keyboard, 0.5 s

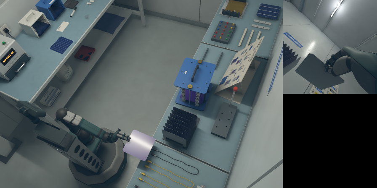R -321 1468 552, 90 -5 -43, -2 -100 5, 0, tips 14 42 124, 24 52 125, 5 52 124. Base. Camera 1564, -14 85 52, 99 16 0

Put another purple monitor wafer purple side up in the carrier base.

B 131 0 0.0
